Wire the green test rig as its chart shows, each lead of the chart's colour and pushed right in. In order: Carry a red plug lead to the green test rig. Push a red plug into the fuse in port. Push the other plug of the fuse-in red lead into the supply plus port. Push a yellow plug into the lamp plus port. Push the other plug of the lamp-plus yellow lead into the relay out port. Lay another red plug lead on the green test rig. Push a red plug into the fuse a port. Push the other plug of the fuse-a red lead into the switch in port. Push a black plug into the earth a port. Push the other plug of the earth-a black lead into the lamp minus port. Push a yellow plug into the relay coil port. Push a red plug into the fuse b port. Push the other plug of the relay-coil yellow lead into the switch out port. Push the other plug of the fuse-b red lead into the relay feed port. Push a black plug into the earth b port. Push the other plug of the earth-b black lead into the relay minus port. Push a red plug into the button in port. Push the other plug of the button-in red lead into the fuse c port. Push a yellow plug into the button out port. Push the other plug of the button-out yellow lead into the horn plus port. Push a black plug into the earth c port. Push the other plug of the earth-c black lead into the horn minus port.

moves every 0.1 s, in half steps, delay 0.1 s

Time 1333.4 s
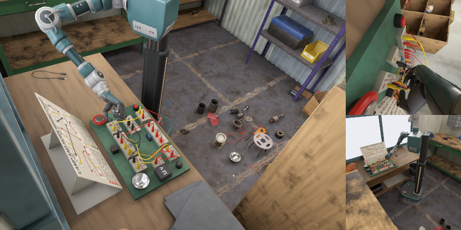C548 R463727442501549413600500501008t517531607i518564608m506543574r490540566l479539560e383654520

R505464513511506501500
R504466511511506501500
R503472509508506499500e507450485
R503480508504504501500
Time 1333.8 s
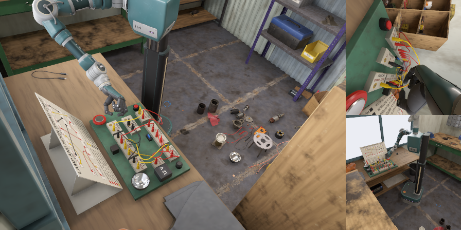C548 R463721444498554416600500497008t517531607i518564608m506543574r490540566l479539560e384645517

R504490505503502501500
R503496501
hold
hold
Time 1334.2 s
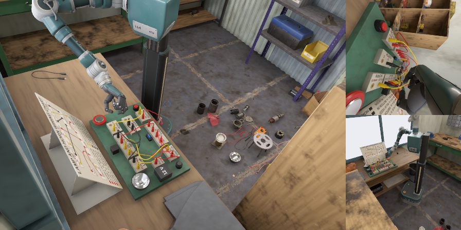C548 R464720445496556417600500496008t517531607i518564608m506543574r490540566l479539560e385639515

R501496504503502497500
R498490505506504492500
R491484510510506486500
R484484514514508480500
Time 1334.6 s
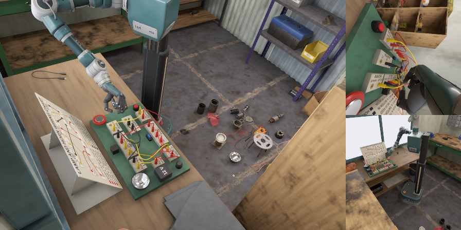C548 R463718445497558419600497494008t517531607i518564608m506543574r490540566l479539560e384639516

R479484518518510477500
R473484520519510475500
R470486523521512474500
R467490526521512474500
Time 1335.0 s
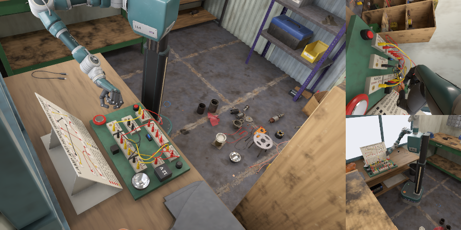C548 R458716449502568427597481486008t517531607i518564608m506543574r490540566l479539560e378642526

R465490529521512474500
R462492530520512472500
R460494531518512473500
R457498534516514473500
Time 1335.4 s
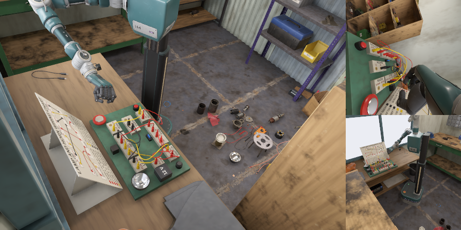C548 R449714456512578438589464472008t517531607i518564608m506543574r490540566l479539560e371649545

R453502537514516474500
R448508541514518474500
R441514545514518474500
R436516547512518475500
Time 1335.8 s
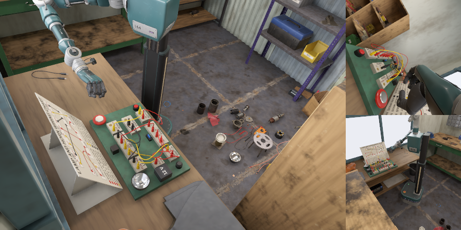C548 R438716465520581445577452457008t517531607i518564608m506543574r490540566l479539560e369657564

R430514549512518475500
R431512551512518475500
R431512553512518475500
R431516553514518474500
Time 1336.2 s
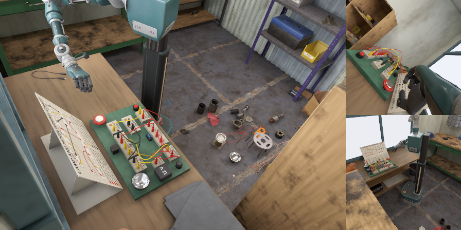C548 R426718474527581448563445445008t517531607i518564608m506543574r490540566l479539560e370660579

R433516550516520478500
R436514549519520481500
R442510552522520484500
R443506555525522487500
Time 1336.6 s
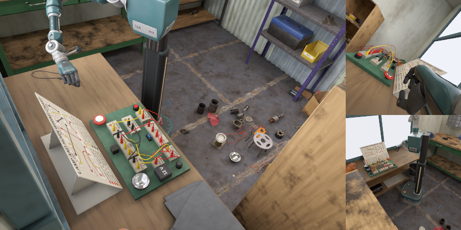C548 R412721485533583454545444431008t517531607i518564608m506543574r490540566l479539560e372655590

R444506559525522487500
R445506563525520487500
R446510565526520489500
R449512566526520489500
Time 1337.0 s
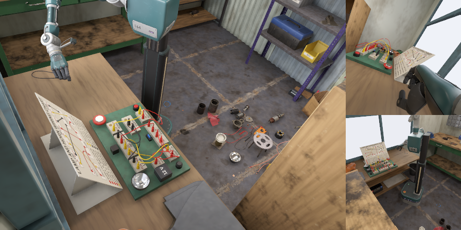C548 R400723498534587464529454416008t517531607i518564608m506543574r490540566l479539560e373646598

R451516567526520489500
R452518569525522487500
R451520572526520489500
R450520576526518489500
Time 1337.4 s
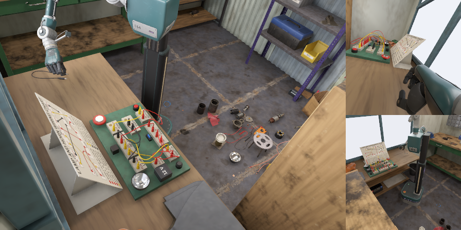C548 R389726512538589475512468406008t517531607i518564608m506543574r490540566l479539560e375637604

R452524588528518490500
R455528598528516490500
R465534588528516490500
R475540568527516491500
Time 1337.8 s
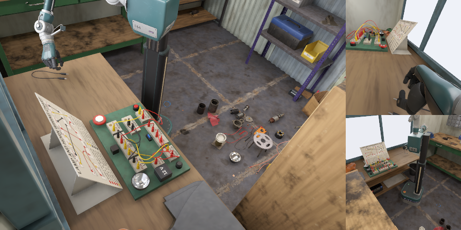C548 R378733533543590489497489401008t517531607i518564608m506543574r490540566l479539560e378629607

R486552539521512493500
R494558515513506495500
R499552504
R501540504
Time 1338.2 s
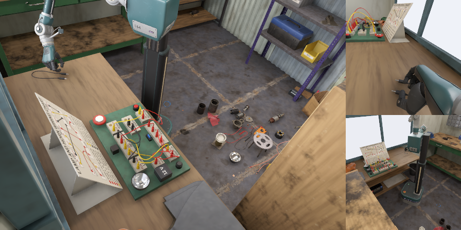C548 R376743538546589495491500400008t517531607i518564608m506543574r490540566l479539560e376633605

R503522503501500502500
hold
hold
hold
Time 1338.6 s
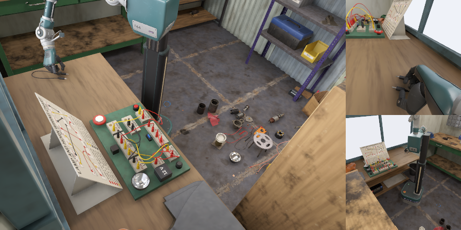C548 R376747539545589496491500400008t517531607i518564608m506543574r490540566l479539560e375637604

hold
hold
R500498500
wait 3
R502502499
R503506501500498500500
R503510501500494500500
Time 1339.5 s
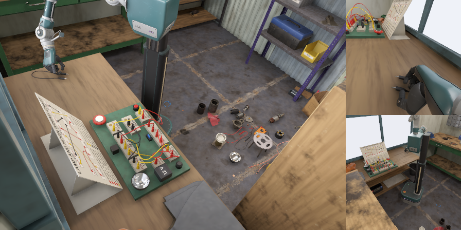C548 R376747539545589496491500400008t517531607i518564608m506543574r490540566l479539560e375637604

R503510501500494500500
R503510501500496500500
R503510501
R503512501
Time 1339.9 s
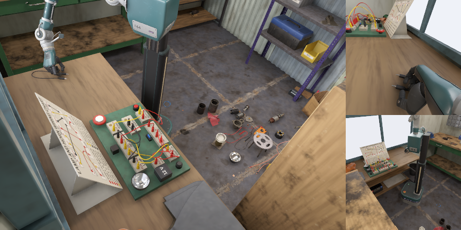C548 R376749539546589497494500400008t517531607i518564608m506543574r490540566l479539560e375639603

R502512499
R502510499
R502506499
hold
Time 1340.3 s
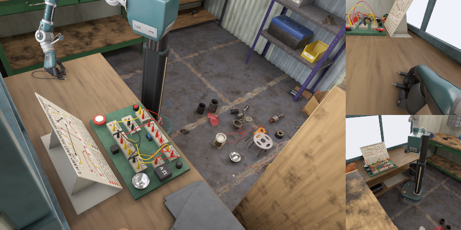C548 R376752539546589497494500400008t517531607i518564608m506543574r490540566l479539560e375641602

R503498501
Rt500499500
hold
hold
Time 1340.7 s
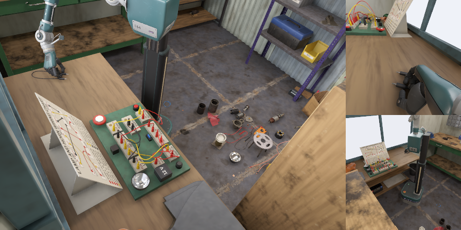C548 R376752539546589497494500400008t517531607i518564608m506543574r490540566l479539560e375641602

hold
hold
hold
Rt500505500i500495500
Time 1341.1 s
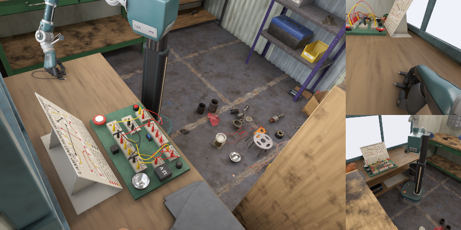C548 R376752539546589497494500400009t518530606i518564608m506543574r490540566l479539560e375641602

hold
Ri500495500
Rt500502500i501495500
Ri501495500
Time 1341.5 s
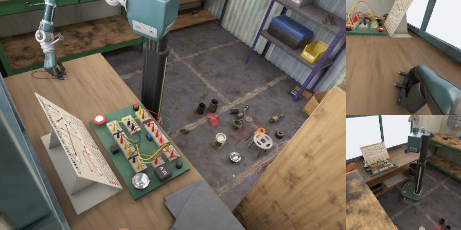C548 R376752539546589497494500400002t518534607i518560608m506543574r490540566l479539560e375641602

R504500499t500499499i500498499
R504502501t501502497i501496497m500500498r500500498l500500498
R504502501t501506496i501494495m500500497r500500497
R503502501t501507496m500500497r500500497l501500497
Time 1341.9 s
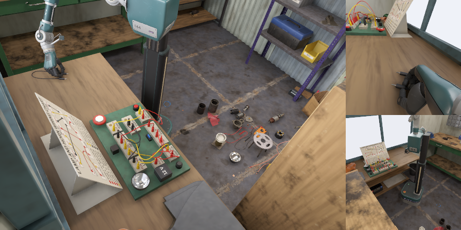C548 R376752539546589497494500400001t518534606i519557608m506543573r490540566l479539559e375641602

Rt500508497i501492497m500500497r500500497
R504502501m500500497r500500497l501501497
Ri501493497m500500497r500500497
Rm500500497r500500497l500500498
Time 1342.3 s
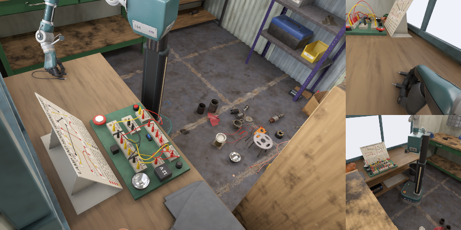C548 R376752539546589497494500400000t518535606i519556607m507543569r490540561l479540555e375641602

Rm500500497r500500497l500500498
hold
Rm500500497r500501498l500501498
R503502501
hold
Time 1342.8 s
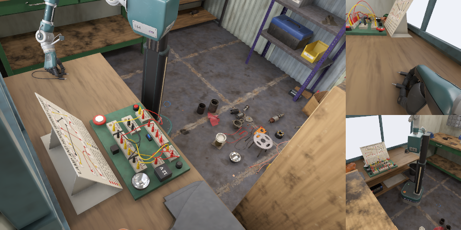C548 R376752539546589497494500400000t518535606i519556607m507543564r491540557l479540552e375641602

Rm500502499r499501499l500501499
hold
hold
Rr500502499
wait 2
R502498499
R504496499
R504492499
